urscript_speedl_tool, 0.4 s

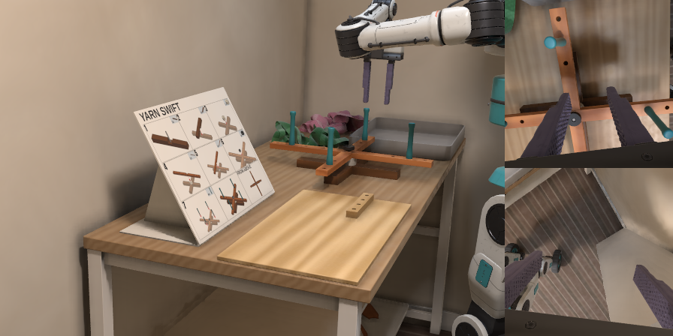R 958 126 2159, 0 100 0, 90 0 44, 128. L 369 307 2000, -1 100 1, 92 1 -39, 50. Base. Camera 512, 1 25 97, 100 -2 0

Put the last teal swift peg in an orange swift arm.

speedl(in_tool([0.000, 0.000, 0.000, 0.00, 0.00, 0.00]), a=5) # right
rq_move(0) # right
speedl(in_tool([0.002, 0.007, -0.002, -0.02, 0.00, 0.00]), a=5) # left
rq_move(147) # left
set_base([0.000, 0.000, 0.000])
